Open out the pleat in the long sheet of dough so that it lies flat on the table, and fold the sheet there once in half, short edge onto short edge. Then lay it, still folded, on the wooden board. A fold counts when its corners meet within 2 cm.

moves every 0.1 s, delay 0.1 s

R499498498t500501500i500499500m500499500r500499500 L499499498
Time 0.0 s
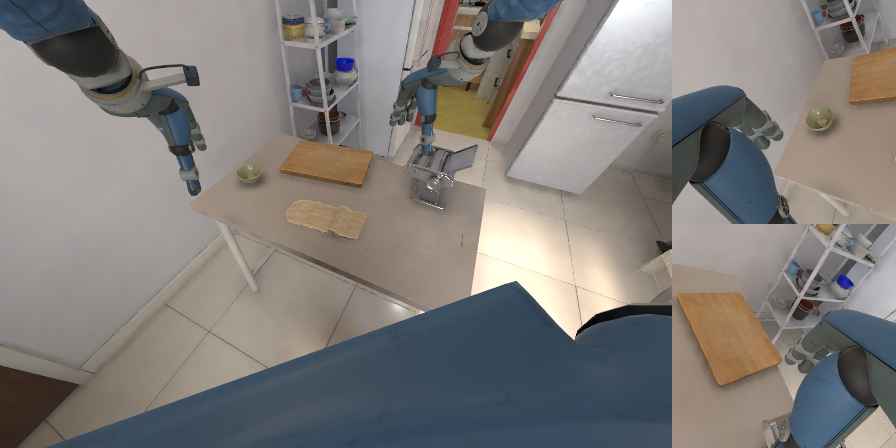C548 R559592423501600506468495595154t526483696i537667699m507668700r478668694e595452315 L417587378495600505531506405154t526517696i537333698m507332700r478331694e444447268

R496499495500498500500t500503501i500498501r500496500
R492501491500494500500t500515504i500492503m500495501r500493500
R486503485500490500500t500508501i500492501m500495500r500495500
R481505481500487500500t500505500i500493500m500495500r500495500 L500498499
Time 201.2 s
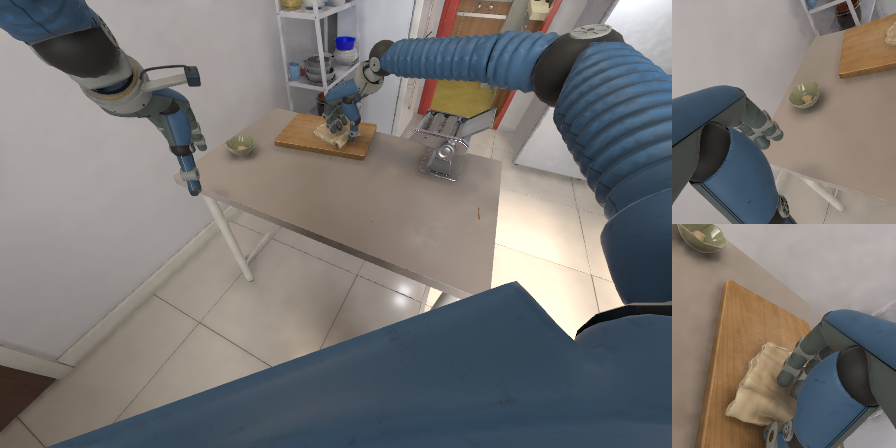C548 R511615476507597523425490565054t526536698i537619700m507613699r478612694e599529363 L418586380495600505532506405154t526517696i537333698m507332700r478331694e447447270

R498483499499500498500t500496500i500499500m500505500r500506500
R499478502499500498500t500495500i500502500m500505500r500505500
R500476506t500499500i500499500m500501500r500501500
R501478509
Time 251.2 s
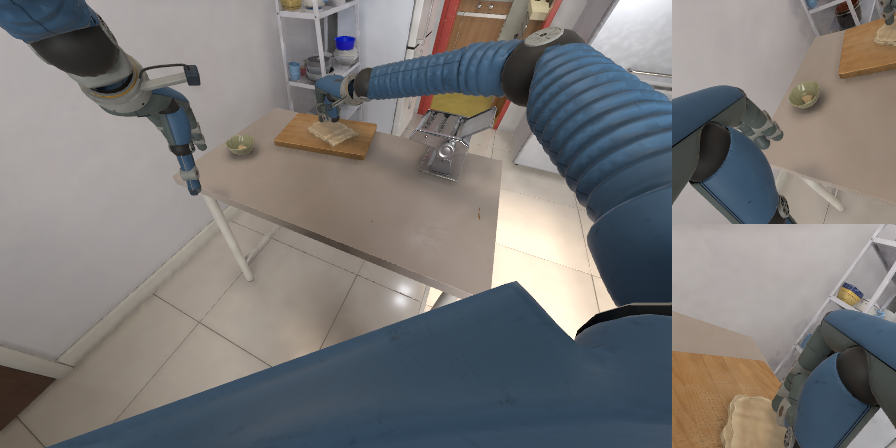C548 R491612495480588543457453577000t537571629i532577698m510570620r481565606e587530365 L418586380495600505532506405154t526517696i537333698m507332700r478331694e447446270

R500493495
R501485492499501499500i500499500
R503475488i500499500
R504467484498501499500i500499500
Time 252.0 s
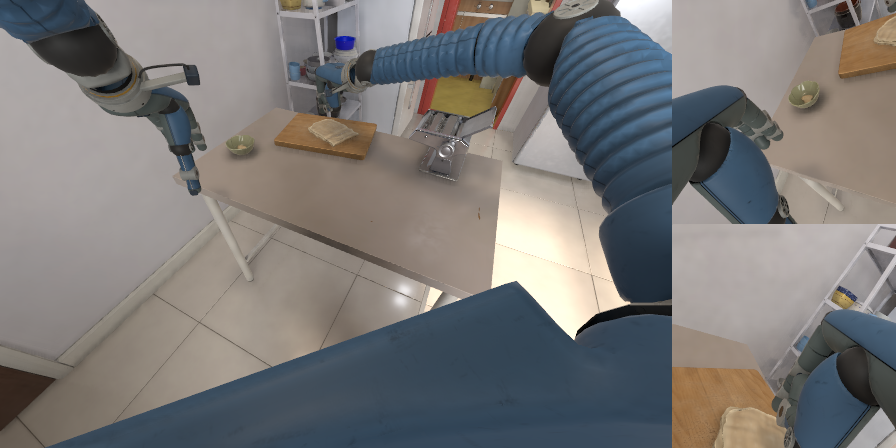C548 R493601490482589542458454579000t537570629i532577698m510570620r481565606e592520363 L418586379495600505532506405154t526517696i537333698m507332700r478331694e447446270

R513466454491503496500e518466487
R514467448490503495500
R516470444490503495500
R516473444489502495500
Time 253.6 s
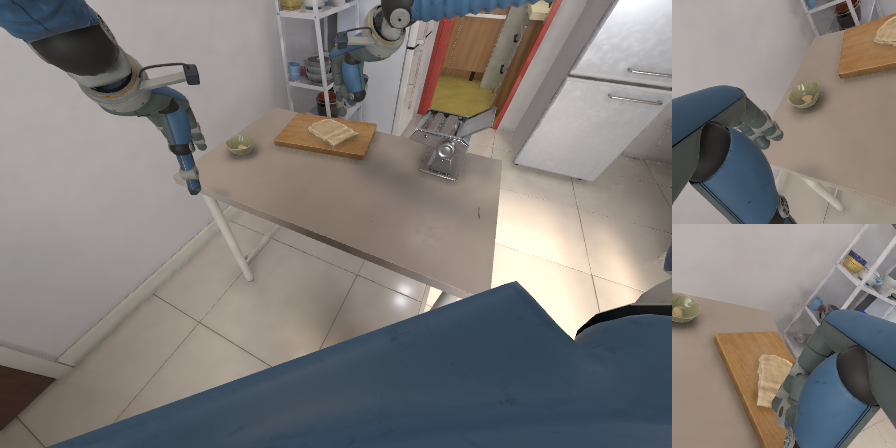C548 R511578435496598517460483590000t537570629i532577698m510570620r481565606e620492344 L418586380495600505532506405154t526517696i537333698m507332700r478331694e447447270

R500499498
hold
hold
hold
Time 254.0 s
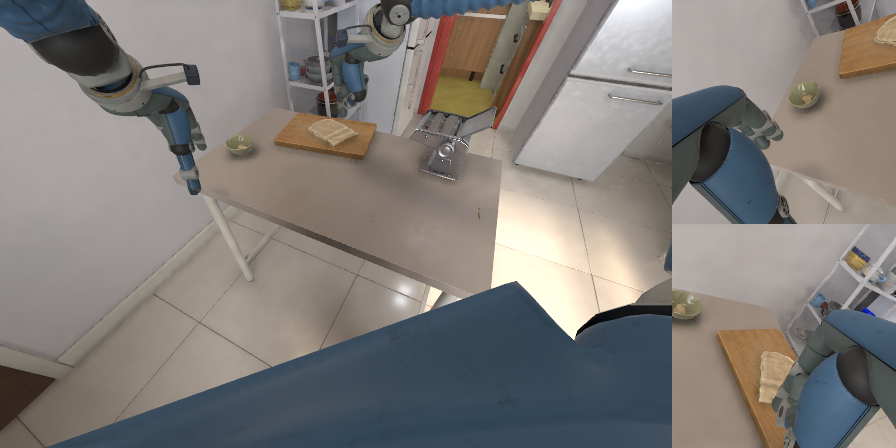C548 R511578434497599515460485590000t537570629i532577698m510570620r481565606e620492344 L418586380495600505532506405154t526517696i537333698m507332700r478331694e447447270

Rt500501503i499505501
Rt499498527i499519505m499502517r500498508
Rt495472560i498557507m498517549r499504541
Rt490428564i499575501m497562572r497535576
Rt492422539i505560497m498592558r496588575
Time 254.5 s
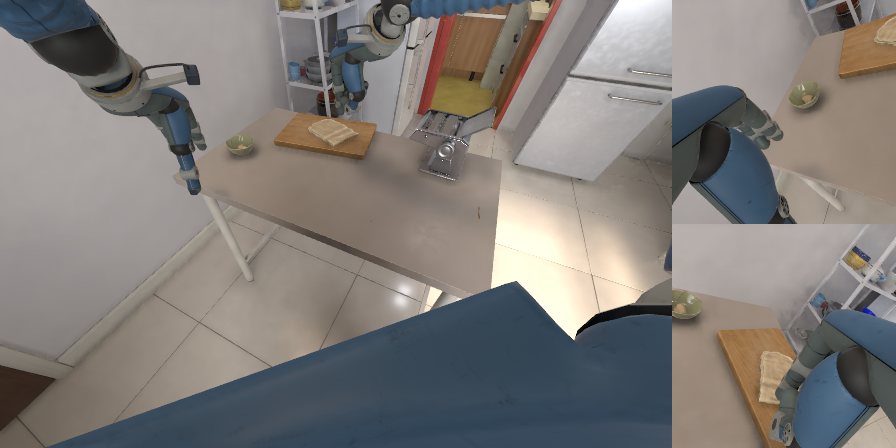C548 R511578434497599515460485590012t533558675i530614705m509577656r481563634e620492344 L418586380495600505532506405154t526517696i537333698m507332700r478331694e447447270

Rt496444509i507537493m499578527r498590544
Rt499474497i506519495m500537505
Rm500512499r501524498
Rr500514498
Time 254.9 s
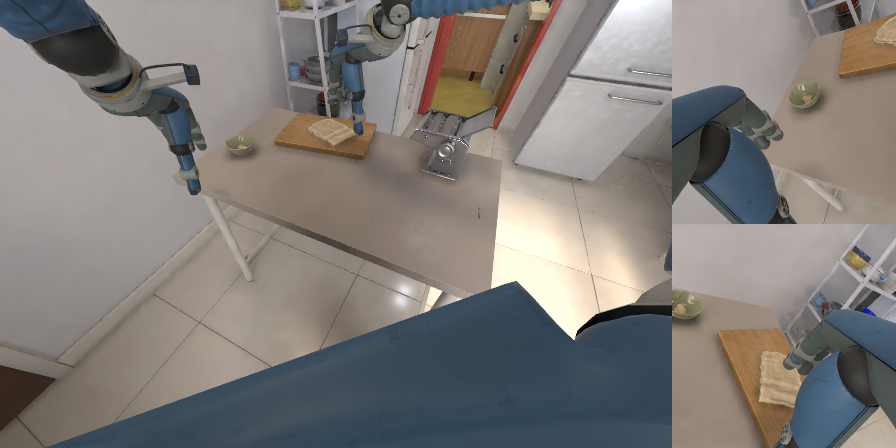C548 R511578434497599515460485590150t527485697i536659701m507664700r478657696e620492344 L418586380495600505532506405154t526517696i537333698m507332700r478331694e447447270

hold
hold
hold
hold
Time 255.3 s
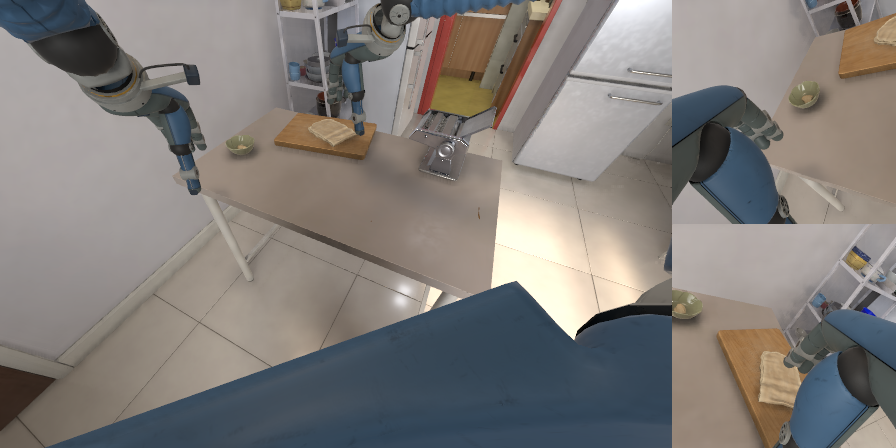C548 R511578434497599515460485590154t526483696i537661700m507667699r478668694e620492344 L418586380495600505532506405154t526517696i537333698m507332700r478331694e447447270

hold
hold
hold
hold
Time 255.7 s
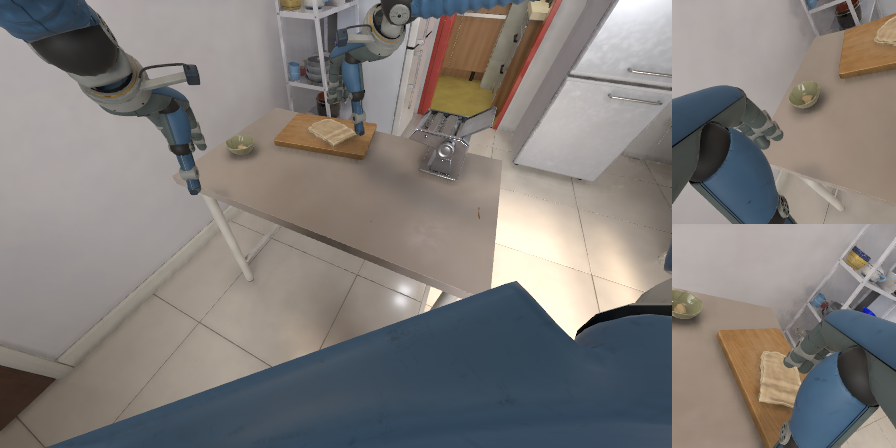C548 R511578434497599515460485590154t526483696i537661700m507667699r478668694e620492344 L418586380495600505532506405154t526517696i537333698m507332700r478331694e447447270

hold
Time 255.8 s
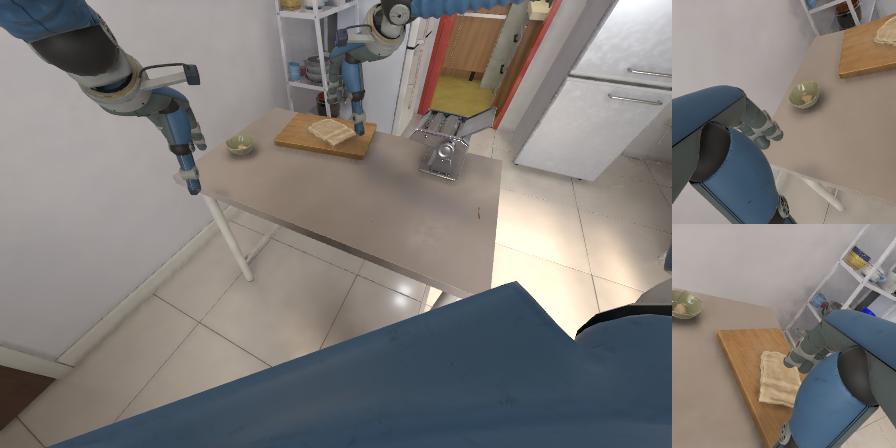C548 R511578434497599515460485590154t526483696i537661700m507667699r478668694e620492344 L418586380495600505532506405154t526517696i537333698m507332700r478331694e447447270

hold
hold
hold
hold
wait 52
done
